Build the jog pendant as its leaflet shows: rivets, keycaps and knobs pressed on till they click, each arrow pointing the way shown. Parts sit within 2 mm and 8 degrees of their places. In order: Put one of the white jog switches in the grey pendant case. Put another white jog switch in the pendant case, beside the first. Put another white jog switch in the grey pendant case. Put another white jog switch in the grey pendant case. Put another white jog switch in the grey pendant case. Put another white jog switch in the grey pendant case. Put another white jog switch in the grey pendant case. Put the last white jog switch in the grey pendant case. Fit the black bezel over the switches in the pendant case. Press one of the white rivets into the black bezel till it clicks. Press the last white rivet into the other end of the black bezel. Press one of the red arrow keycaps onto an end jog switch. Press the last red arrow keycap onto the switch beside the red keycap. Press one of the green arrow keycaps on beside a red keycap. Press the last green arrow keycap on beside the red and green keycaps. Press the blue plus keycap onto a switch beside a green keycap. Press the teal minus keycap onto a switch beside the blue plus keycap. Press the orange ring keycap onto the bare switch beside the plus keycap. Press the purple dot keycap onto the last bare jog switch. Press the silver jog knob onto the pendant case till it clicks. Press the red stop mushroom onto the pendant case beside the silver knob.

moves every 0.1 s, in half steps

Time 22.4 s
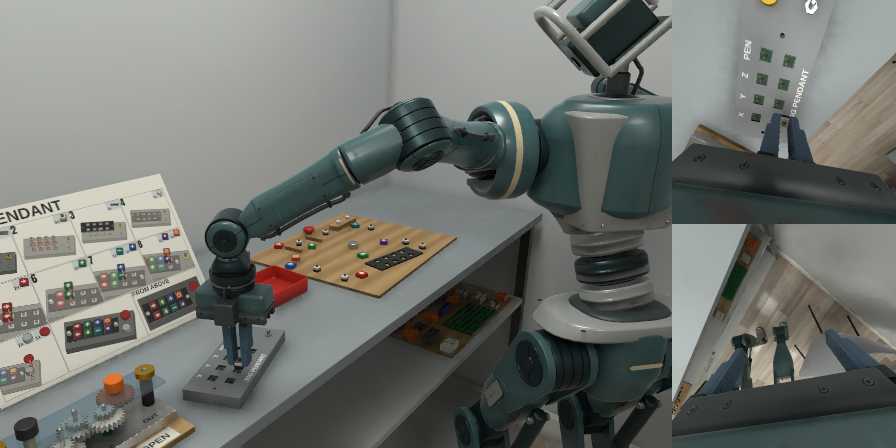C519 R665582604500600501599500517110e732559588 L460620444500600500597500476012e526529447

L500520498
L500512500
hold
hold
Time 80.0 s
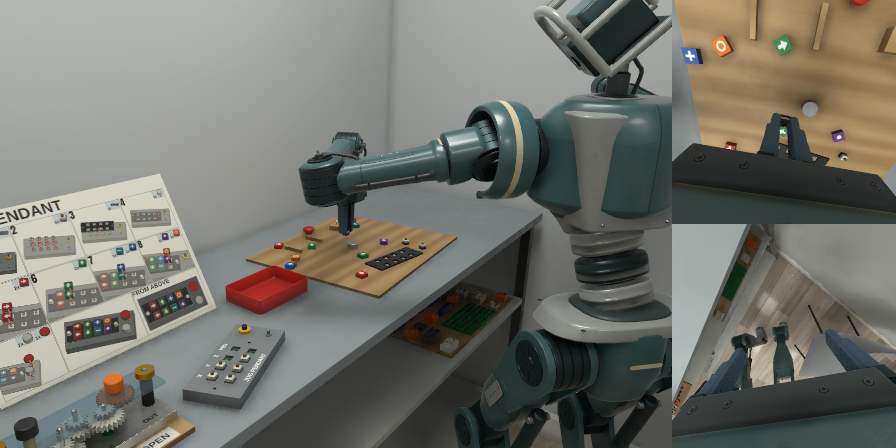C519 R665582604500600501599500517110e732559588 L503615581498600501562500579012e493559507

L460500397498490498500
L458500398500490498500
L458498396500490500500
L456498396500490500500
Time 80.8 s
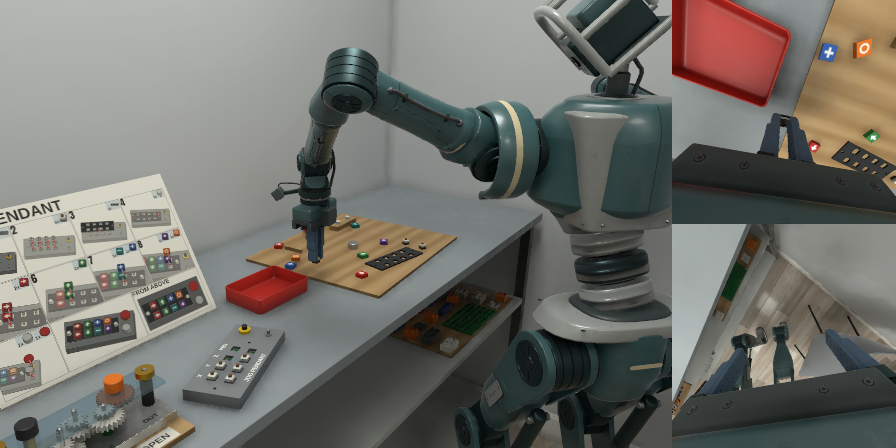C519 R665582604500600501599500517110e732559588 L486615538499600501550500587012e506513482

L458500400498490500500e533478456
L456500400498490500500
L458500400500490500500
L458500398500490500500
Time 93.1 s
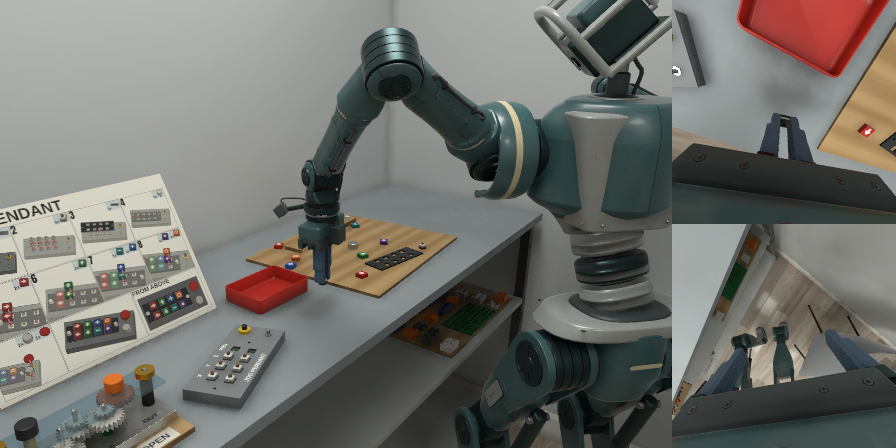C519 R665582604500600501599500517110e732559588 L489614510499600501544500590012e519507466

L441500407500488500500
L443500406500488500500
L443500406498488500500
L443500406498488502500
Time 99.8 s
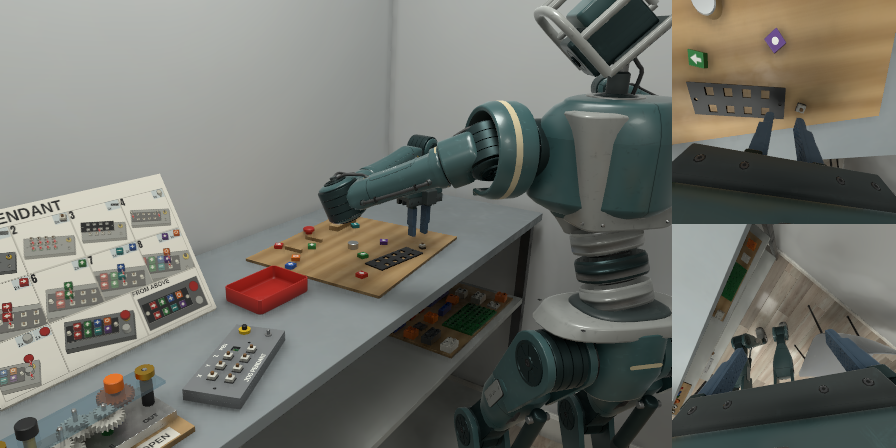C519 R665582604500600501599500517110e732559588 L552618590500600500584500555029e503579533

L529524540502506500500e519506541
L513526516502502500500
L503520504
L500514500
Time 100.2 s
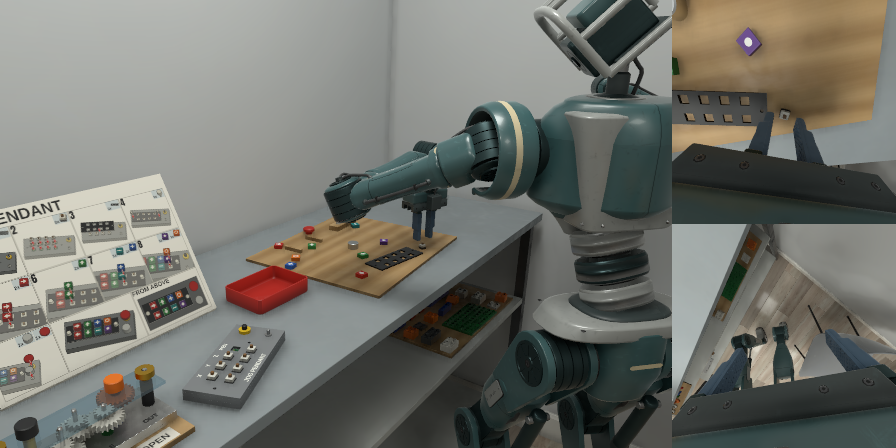C519 R665582604500600501599500517110e732559588 L554623593500600501585500553029e505580538

hold
hold
hold
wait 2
L500506500500502500500
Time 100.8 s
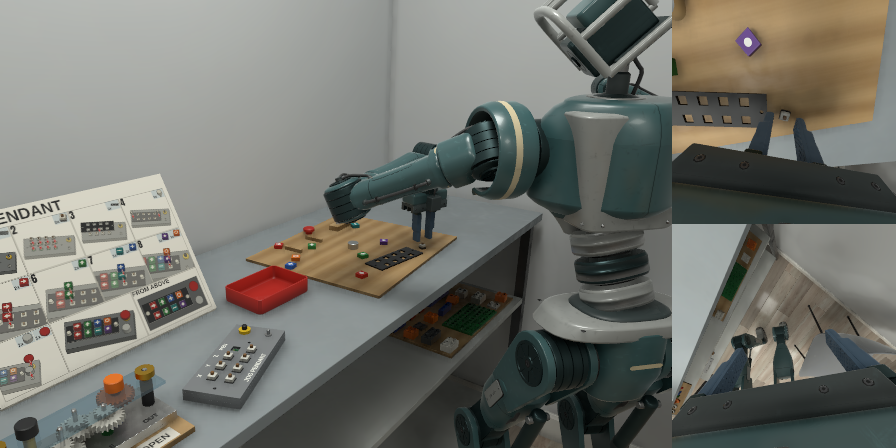C519 R665582604500600501599500517110e732559588 L554623593500600501585500553029e505580538

L500512502
L502518502500502500500
L502520500500502500500
L500516500
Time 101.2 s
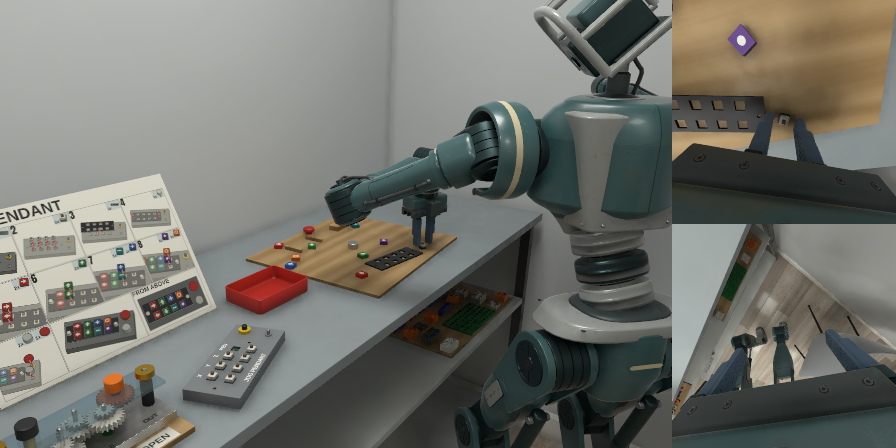C519 R665582604500600501599500517110e732559588 L555627593500600501586500552029e506581537

L500508500
L500504500
hold
hold
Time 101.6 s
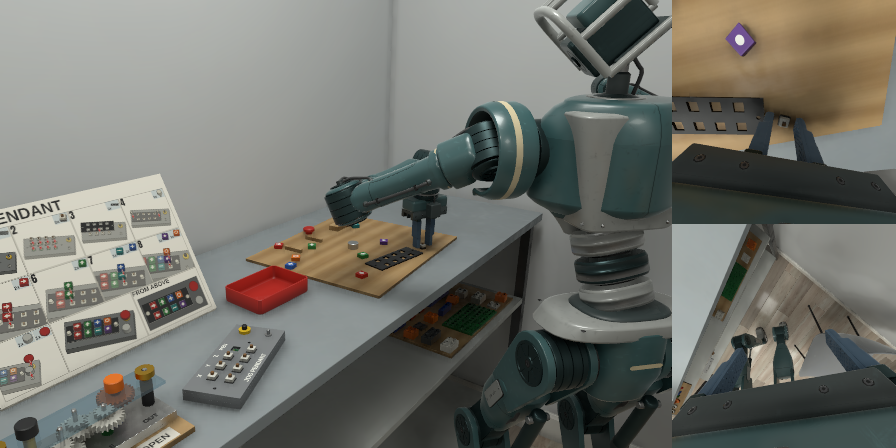C519 R665582604500600501599500517110e732559588 L554628593499600501586500552029e506582537

L500498500500500500471
hold
hold
hold
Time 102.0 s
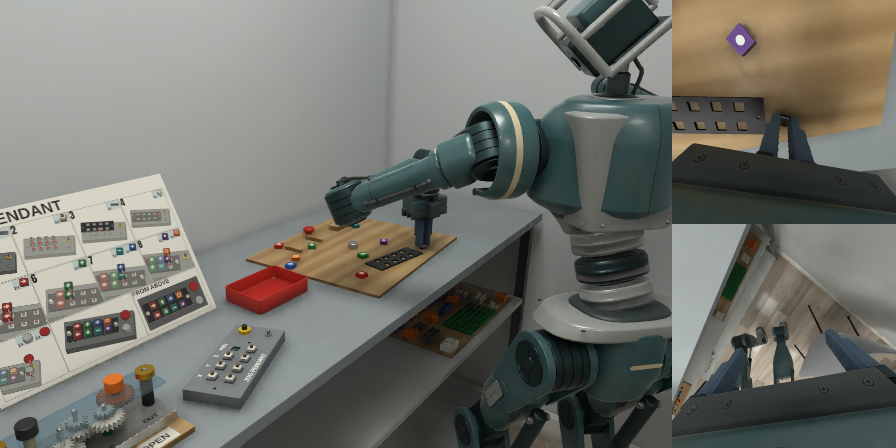C519 R665582604500600501599500517110e732559588 L554627593499600501586500552013e506582537

hold
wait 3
L500490500
L498476498
L493452493500498500500
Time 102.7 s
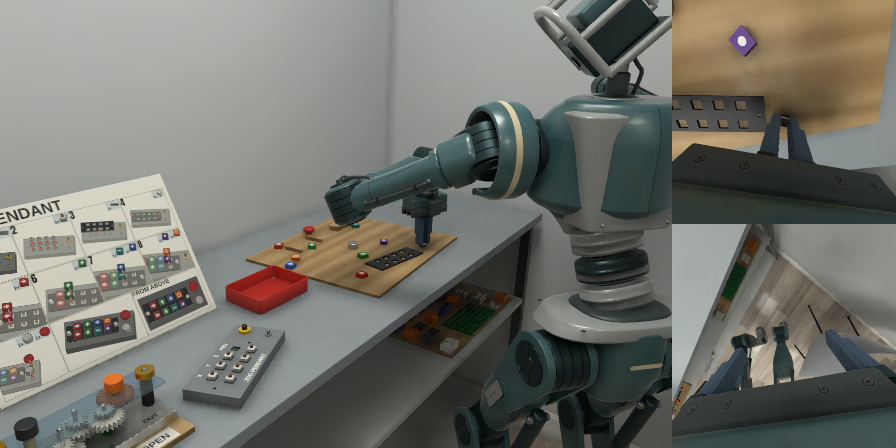C519 R665582604500600501599500517110e732559588 L554625593499600501586500552012e505581537

L484436480500496500500
L466446457500492500500
L448468434498490500500
L437488417498486500500
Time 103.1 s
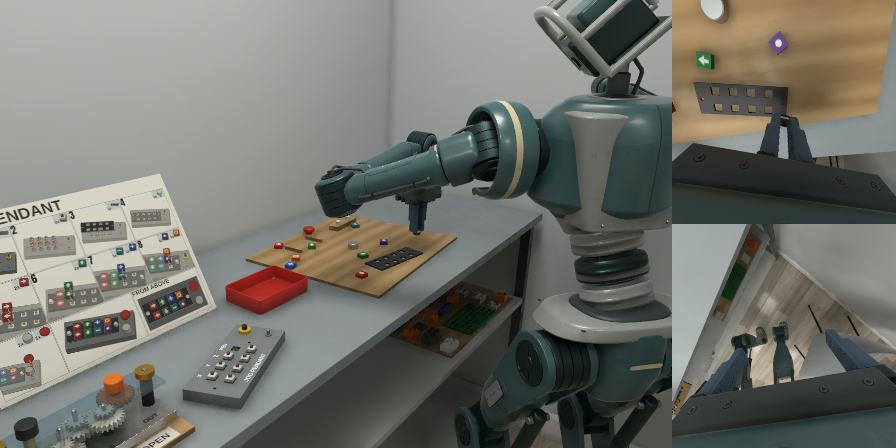C519 R665582604500600501599500517110e732559588 L548615585499600501583500556012e499574529

L435498414498484500500
L432502412498484500500
L432500412500486498500
L432500412500486498500
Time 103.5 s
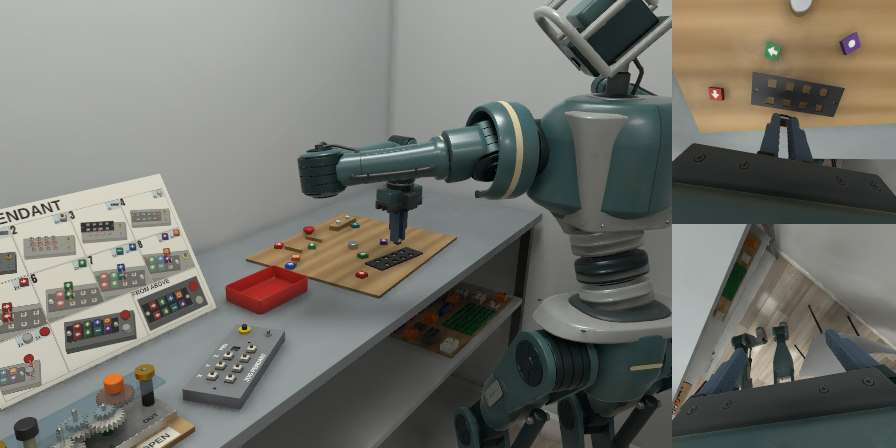C519 R665582604500600501599500517110e732559588 L533614566499600501576500565012e492554504

L432500412500484500500
L432500412498484500500
L430498413500484500500e553384418
L430500413500484500500
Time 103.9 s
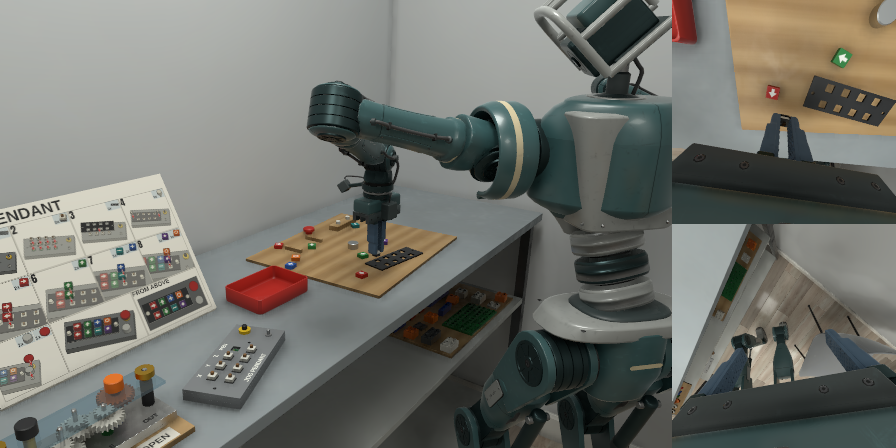C519 R665582604500600501599500517110e732559588 L519614548499600501568500573012e500525484

L430500413500484500500
L433500414498484500500
L433500414500484500500
L433500414500486500500
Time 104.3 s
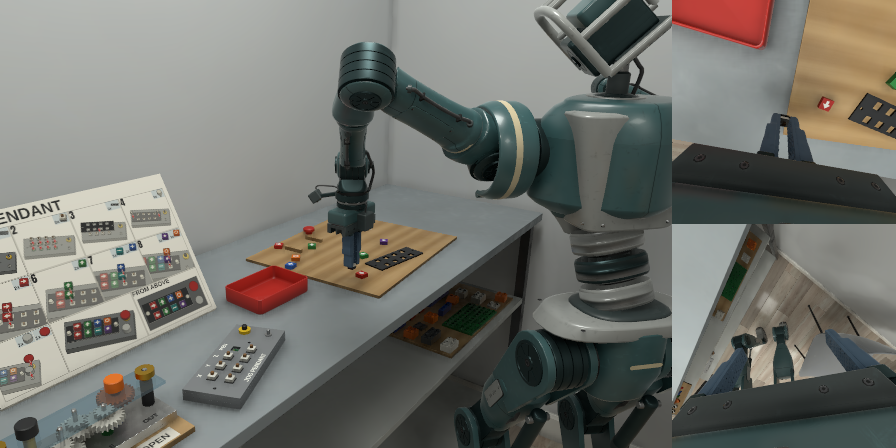C519 R665582604500600501599500517110e732559588 L504614529499600501559500580012e512511472

L430500413500486500500e544482458
L430500413498484500500e536492461
L433500416498484500500e529500467
L433500416498486502500e523504470
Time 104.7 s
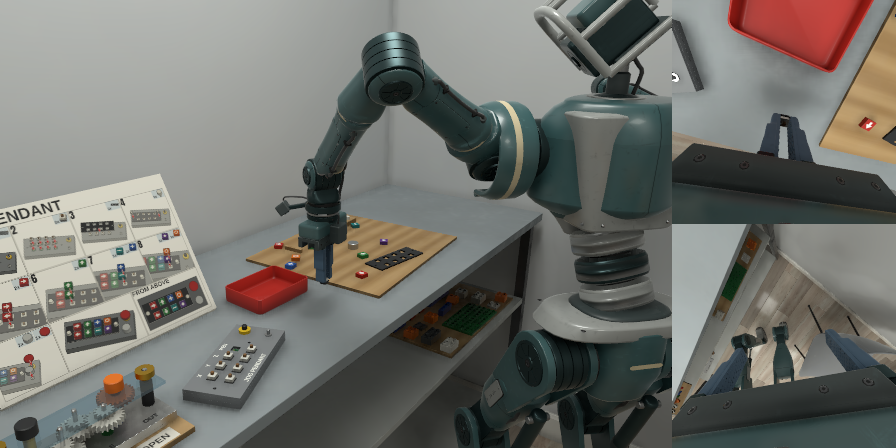C519 R665582604500600501599500517110e732559588 L492614513499600501551500586012e520509464

L430500413500486502500e519510470
L430500413500486500500e514516473
L430500413498484500500e508522476
L433502414498484500500
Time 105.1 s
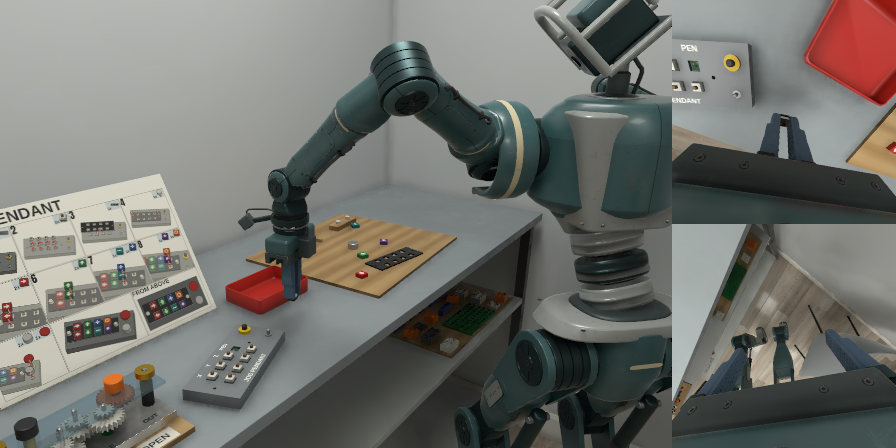C519 R665582604500600501599500517110e732559588 L475614492499600501540500592012e523512457

L433502414498484500500
L431500414500486500500
L431502416500486502500
L441512427498488502500
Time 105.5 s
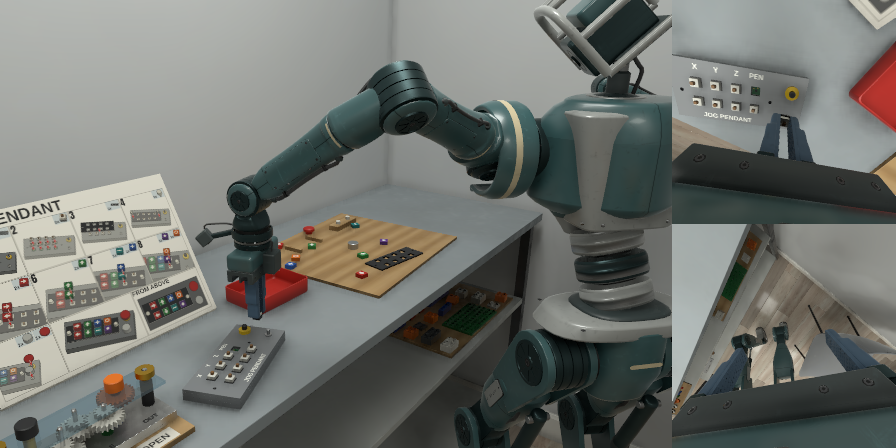C519 R665582604500600501599500517110e732559588 L461614473499600501530500595012e522519455

L453522441498490502500
L472530464498494500500
L487530486e488528500
L496522499
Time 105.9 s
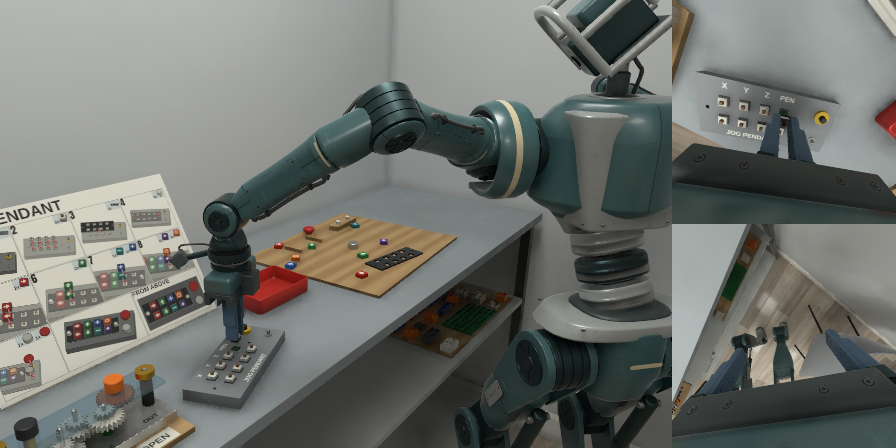C519 R665582604500600501599500517110e732559588 L454620465499600500525501597012e518526455

L500512500
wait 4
L500500500
hold
hold
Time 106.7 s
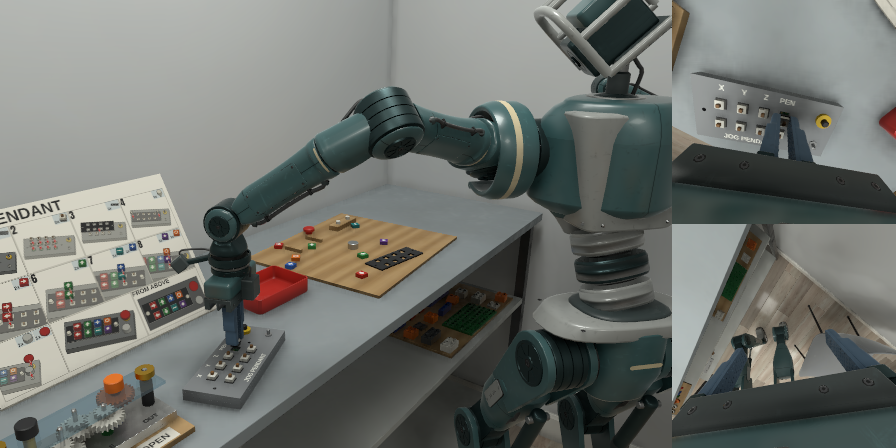C519 R665582604500600501599500517110e732559588 L454621465498600499525501597012e518527455

L500506500
L500510500
L500510500
L500508500
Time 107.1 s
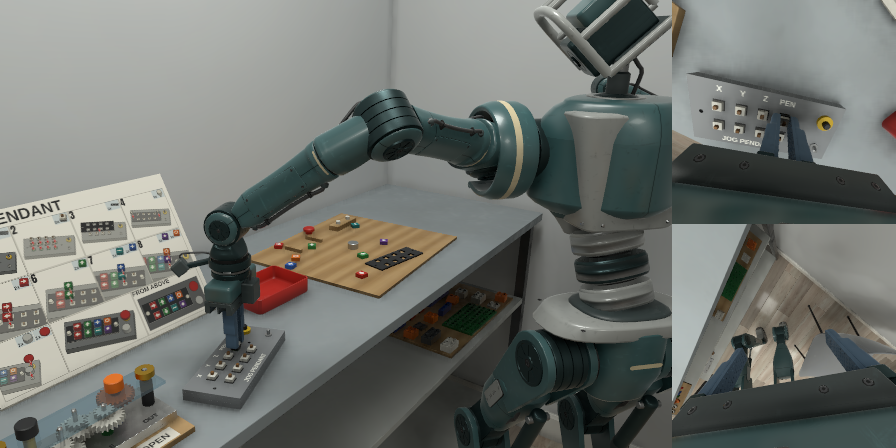C519 R665582604500600501599500517110e732559588 L454623465499600500525501597012e517528455

L500508500
L500510500
L500508500500500500500
hold
hold
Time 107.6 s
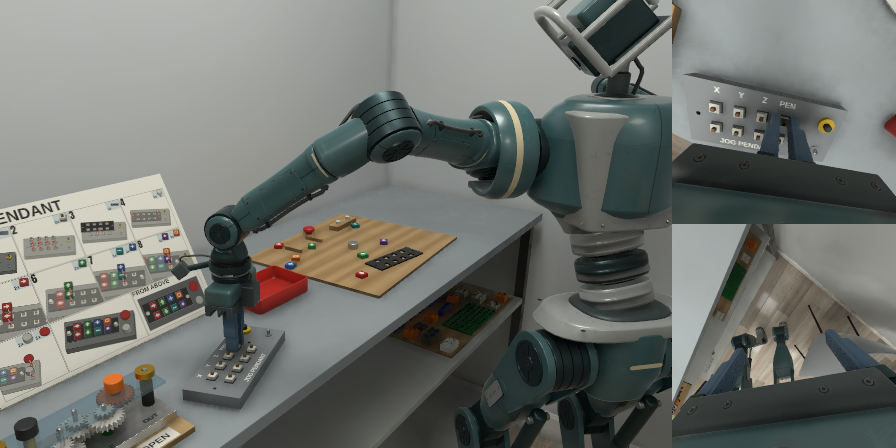C519 R665582604500600501599500517110e732559588 L454624465498600500525501597012e517528455

L500502500500500500514
L500502500500500500508
hold
hold
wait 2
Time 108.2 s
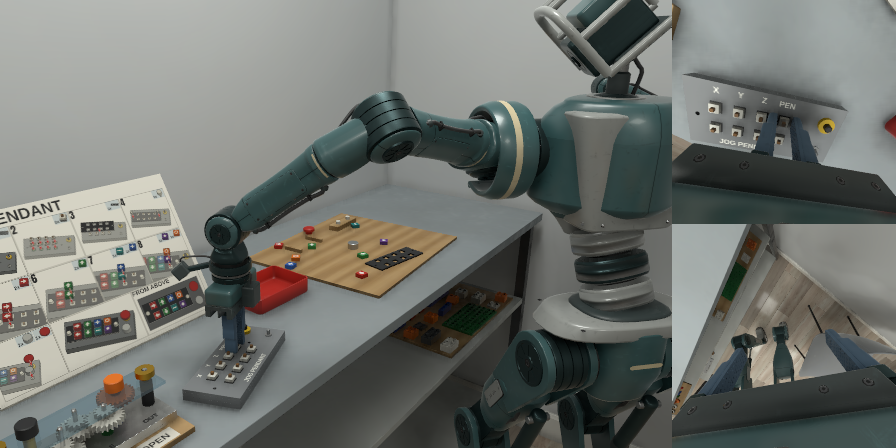C519 R665582604500600501599500517110e732559588 L454625465498600500525501597020e517528455

L500488500
L502476500
L505466505500502500500
L511462516500508500540
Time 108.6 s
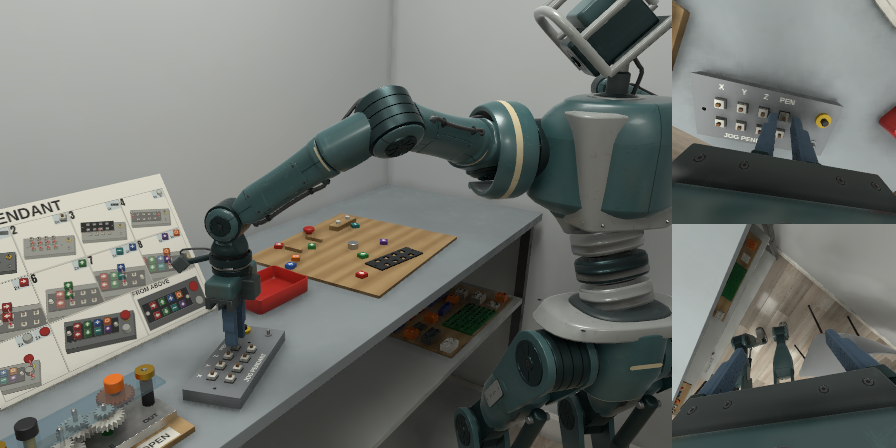C519 R665582604500600501599500517110e732559588 L455620465498600500526501597020e518526455

L529472538500522500540
L547490561500534500540
L558500577502542500537
L563500585502546498500e510480500
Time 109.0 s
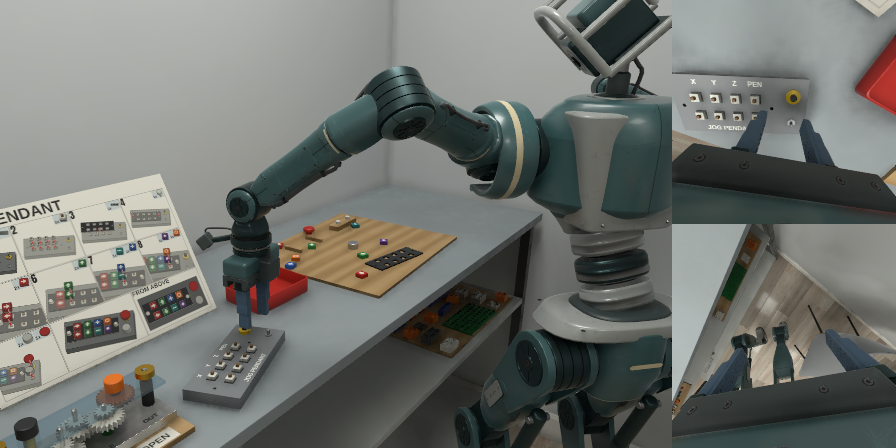C519 R665582604500600501599500517110e732559588 L463617477498600500546501589052e522519455

L566498588500550498500e505482505
L566500588500548500500e500484510
L566500588502548500500
L565500586502548498500
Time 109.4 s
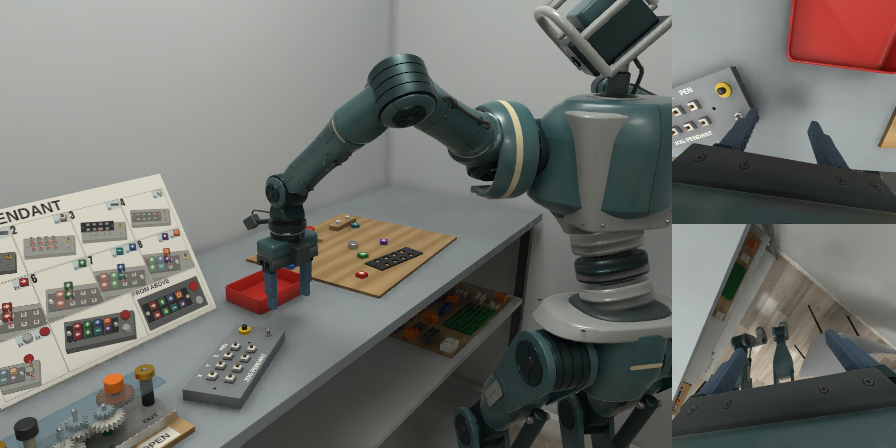C519 R665582604500600501599500517110e732559588 L477617496498600500575501566071e522515457

L564500587500548498500
L566500588500548500500
L564500587502548500500e473508523
L564500587502548500500e466518528
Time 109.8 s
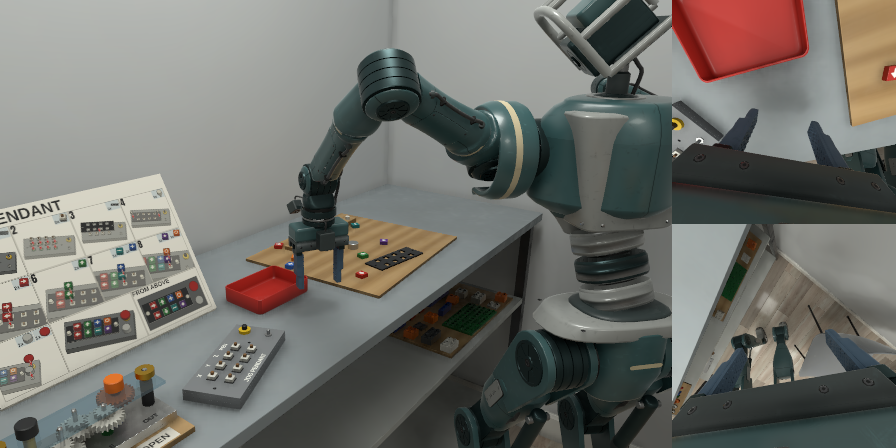C519 R665582604500600501599500517110e732559588 L491617515499600501593501536071e517515462

L564500587500548500500e461522533
L565500586500548498500
L565500586500548498500
L563500587500548500500
